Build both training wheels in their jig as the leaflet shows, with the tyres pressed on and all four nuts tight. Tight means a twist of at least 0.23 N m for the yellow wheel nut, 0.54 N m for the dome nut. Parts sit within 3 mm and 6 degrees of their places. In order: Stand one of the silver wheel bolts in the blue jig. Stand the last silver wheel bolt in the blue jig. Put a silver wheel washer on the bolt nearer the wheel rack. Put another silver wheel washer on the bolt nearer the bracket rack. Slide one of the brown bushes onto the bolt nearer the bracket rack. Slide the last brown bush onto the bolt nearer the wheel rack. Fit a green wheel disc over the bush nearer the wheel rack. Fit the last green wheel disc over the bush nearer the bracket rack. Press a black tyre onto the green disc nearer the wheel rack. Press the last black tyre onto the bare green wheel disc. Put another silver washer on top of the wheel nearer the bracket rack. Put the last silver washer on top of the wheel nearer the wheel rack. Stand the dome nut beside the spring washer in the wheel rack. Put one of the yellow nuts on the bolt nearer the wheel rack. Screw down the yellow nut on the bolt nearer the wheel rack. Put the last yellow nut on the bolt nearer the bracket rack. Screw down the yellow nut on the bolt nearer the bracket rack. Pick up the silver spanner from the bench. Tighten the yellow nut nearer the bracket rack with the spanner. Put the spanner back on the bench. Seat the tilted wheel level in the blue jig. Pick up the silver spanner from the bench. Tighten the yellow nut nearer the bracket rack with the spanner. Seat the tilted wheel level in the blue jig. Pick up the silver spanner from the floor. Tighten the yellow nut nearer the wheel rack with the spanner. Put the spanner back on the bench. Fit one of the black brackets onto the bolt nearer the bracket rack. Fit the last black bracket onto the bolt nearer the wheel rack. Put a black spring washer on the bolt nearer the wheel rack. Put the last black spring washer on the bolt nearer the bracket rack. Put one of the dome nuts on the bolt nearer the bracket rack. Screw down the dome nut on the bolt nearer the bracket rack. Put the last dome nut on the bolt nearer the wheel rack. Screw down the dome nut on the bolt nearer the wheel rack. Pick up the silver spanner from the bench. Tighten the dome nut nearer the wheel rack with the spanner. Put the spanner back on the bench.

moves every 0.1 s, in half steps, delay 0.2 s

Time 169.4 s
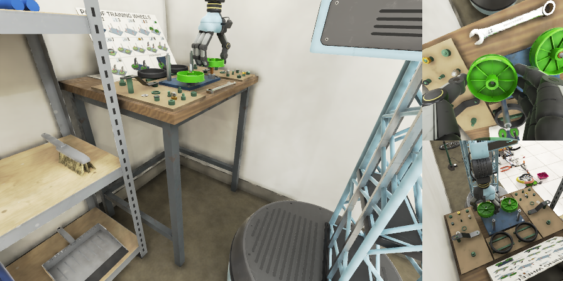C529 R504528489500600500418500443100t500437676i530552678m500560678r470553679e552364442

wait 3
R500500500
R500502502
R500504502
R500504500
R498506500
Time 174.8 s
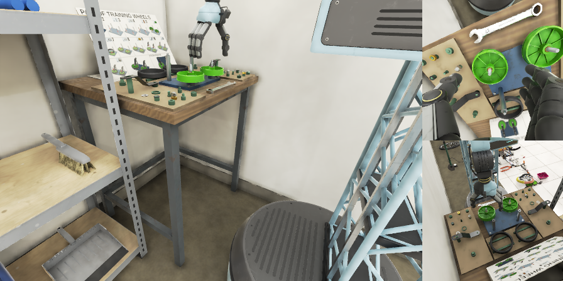C529 R500517488499600501416500446134t500420676i530578678m500578678r470578678e553359435

R440476496498510500500i500501500m500501500r500501500
R427484496500510500500t500498500i500502500m500502500r500502500
R413494495500510500500i500501500m500501500r500501500
R405502495500508500500t500499500i500501500m500501500r500501500
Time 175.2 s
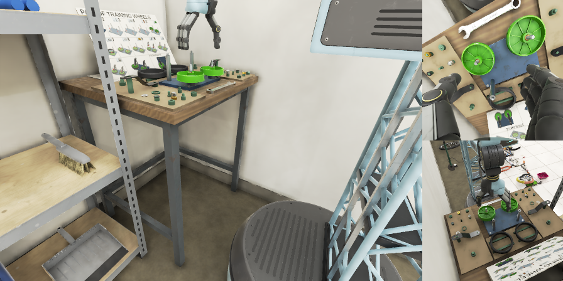C529 R488512487500600500412500453138t500418676i530579678m500579678r470579678e548360433

R405502497500508500500t500499500i500501500m500501500r500501500
R407500496500510502500
R403502495500510502500t500499500i500501500m500501500r500501500
R405500493502510500500
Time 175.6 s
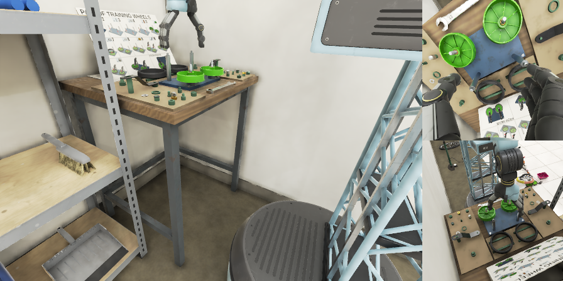C529 R468512486500600500409500459140t500417676i530581678m500581678r470581678e536365434

R407502496502508500500
R422512494500508500500
R439522498500506502500
R447528500502504502500
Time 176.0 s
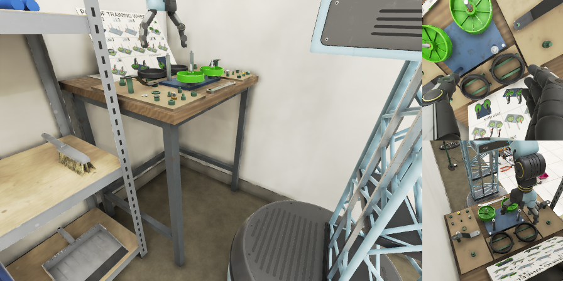C529 R450513485501600500406501465142t500416676i530581678m500582678r470581678e525373434

R449530498502504502500
R462540496
R482552500
R494558501
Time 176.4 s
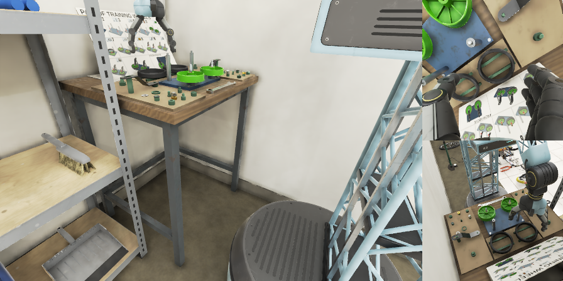C529 R440519484500600500405500468142t500416676i530581678m500582678r470581678e518380435

R494554501
R496536499
hold
hold
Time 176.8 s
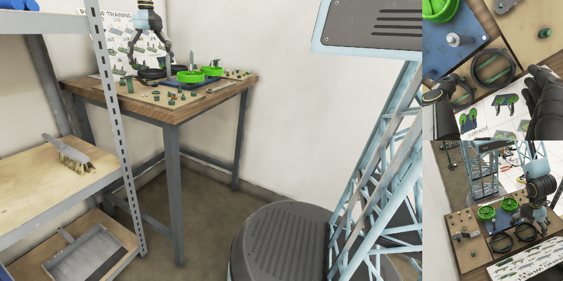C529 R438530485500600500405500467142t500416676i530581678m500582678r470581678e514386438

hold
hold
R498526500t500501500i500499500m500499500r500499500
R498550498
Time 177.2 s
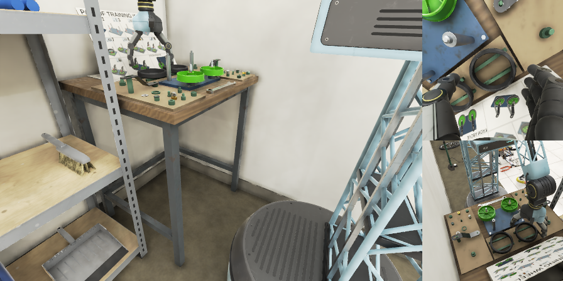C529 R439530485500600500405500467142t500416676i530581678m500582678r470581678e514386438

R498558500
R500540500
R500520500
hold
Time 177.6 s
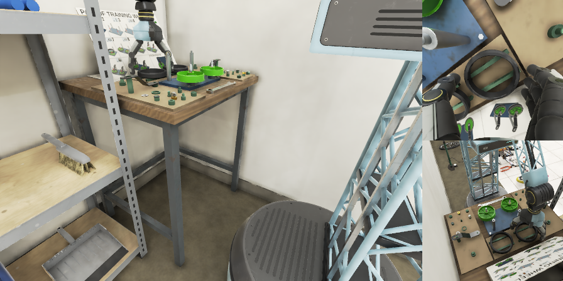C529 R438539484500600500405500467140t500417676i530580678m500581678r470580678e511391440

hold
hold
Rt500501500i500497500m500498500r500498500
Rt500505500i500494500m500495500r500494500
Rt500508500i500491500m500492500r500491500
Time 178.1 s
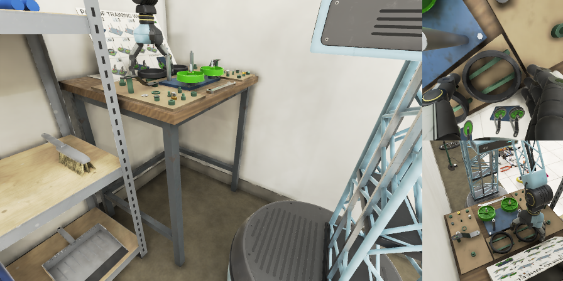C529 R438540484500600500405500467139t500417676i530580678m500580678r470580678e510392440

Rt500511500i500490500m500490500r500489500
Rt500509500i500489500m500489500r500489500
Rt500507500i500489500m500489500r500489500
Rt500496500i500499500m500499500r500499500
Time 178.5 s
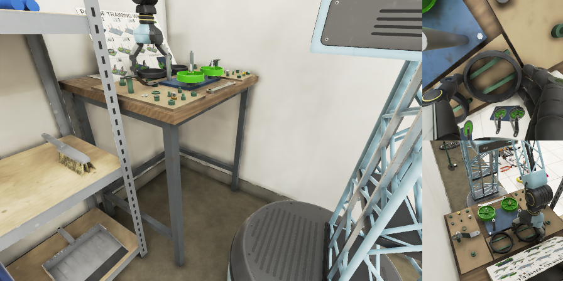C529 R438540484500600500405500467122t500426676i530568678m500571678r470568678e510392440

Rt500504502i500499501m500496501r500499501
Rt500515503i500496501m500493501r500496501
Rt500523503i500490501m500489502r500490501
hold
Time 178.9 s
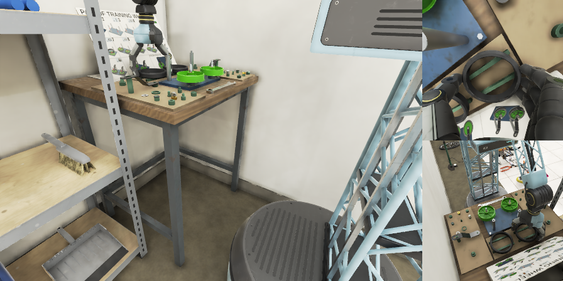C529 R438540484500600500405500467122t500425677i530565678m500570678r470565678e510392440

R500500500t500523501i500487500m500484501r500487500
R500490500m500483501
R500472500
R502448500m500484501
R502430500
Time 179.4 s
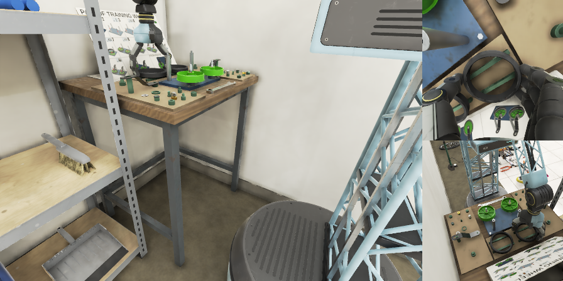C529 R438538484500600500405500467120t500427677i530563678m500570678r470563678e511391439

R502424500
R500422500
R507426495
R521426486
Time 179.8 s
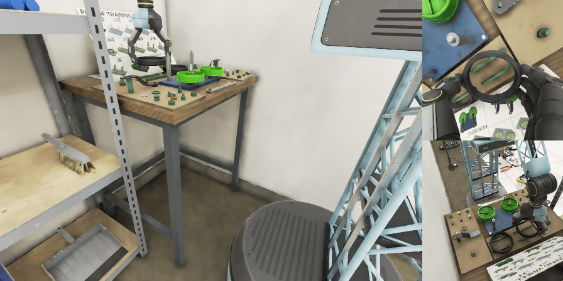C529 R439524485499600500405500467120t500426676i530563678m500570678r470563678e516382436

R540444473
R554470464
R564494458
R566502456
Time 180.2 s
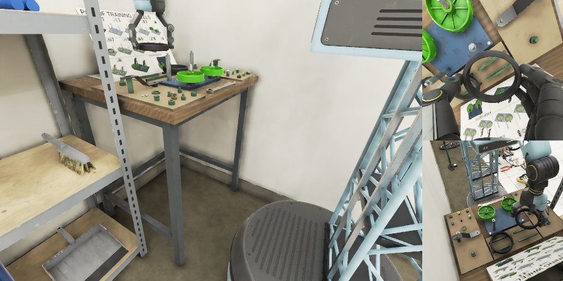C529 R445512480499600501405499467120t500426676i530563678m500570678r470563678e523372431

R566500456
R566498458
R566498458
R566498456
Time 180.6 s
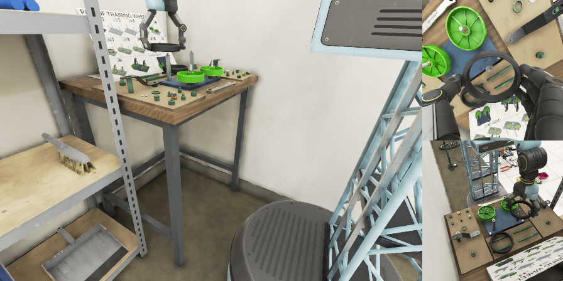C529 R459513471499600501405499467120t500426676i530563678m500570678r470563678e531364426

R564500454
R566500454
R564508458
R557522460
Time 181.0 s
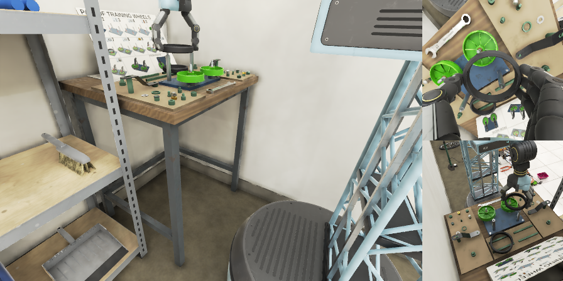C529 R472513462499600501405499467120t500426676i530563678m500570678r470563678e538357421

R541540469
R524550484498500498500
R511554494
R505556497
